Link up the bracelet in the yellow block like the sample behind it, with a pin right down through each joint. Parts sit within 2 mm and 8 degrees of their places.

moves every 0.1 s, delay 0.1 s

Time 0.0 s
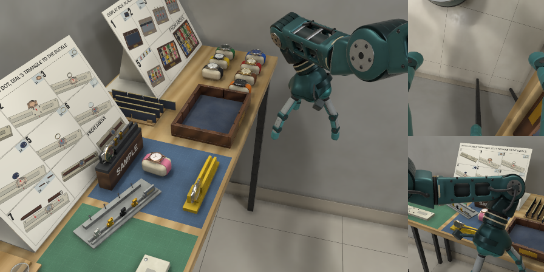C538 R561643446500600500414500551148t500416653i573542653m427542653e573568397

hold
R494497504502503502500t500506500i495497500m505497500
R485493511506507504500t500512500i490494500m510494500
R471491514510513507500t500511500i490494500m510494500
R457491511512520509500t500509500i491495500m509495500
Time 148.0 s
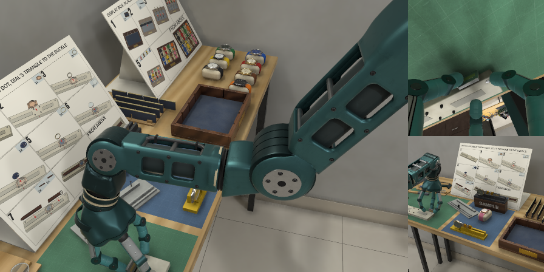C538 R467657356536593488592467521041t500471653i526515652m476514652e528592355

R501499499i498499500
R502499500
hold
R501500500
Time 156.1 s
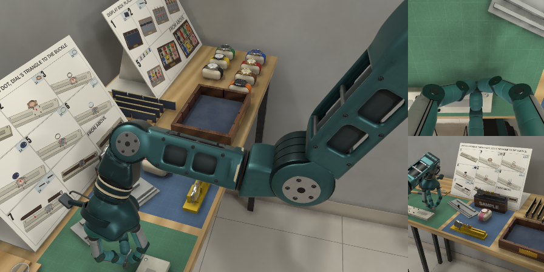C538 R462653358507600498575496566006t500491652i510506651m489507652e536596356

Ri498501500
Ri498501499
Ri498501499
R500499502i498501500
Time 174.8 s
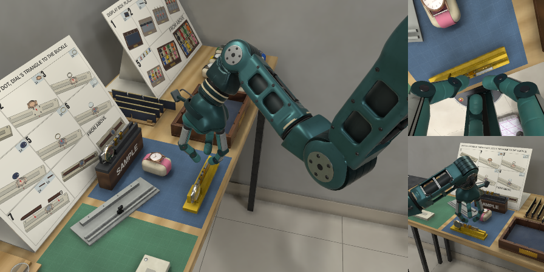C538 R501641416500600501596500529026t500478653i518511652m482511652e554601368

R515465508
R513476505
R508488503
R502496501
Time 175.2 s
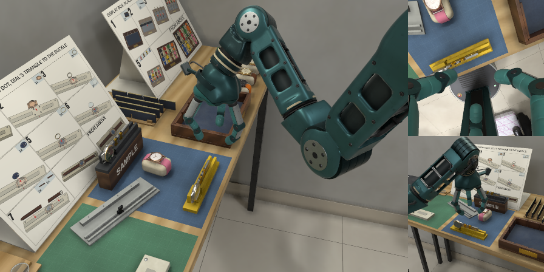C538 R507626419499600501596500529059t500462653i533519652m467519652e553599373

hold
hold
hold
hold
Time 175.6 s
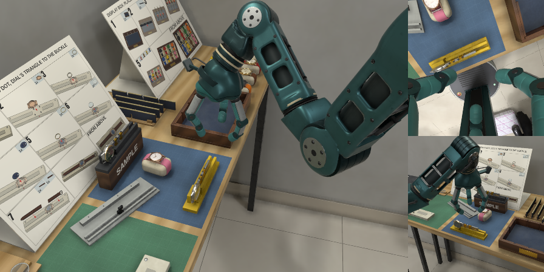C538 R507625419500600500596500529060t500462653i533519652m467519652e553599374

hold
hold
hold
hold
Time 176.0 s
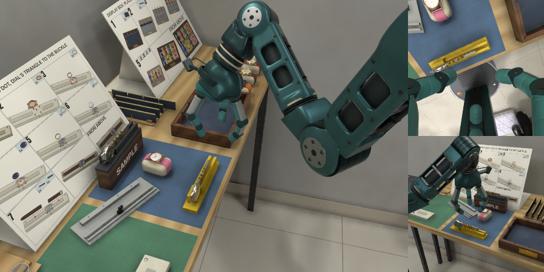C538 R507625419500600500596500529060t500462653i533519652m467519652e553599374

hold
hold
hold
hold
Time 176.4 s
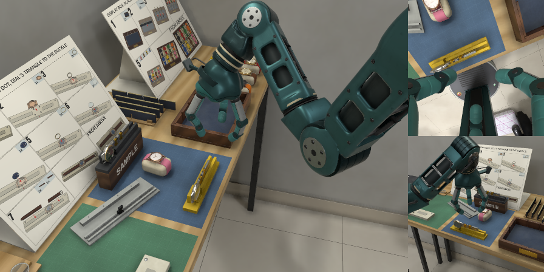C538 R507625419500600500596500529060t500462653i533519652m467519652e553599374

done
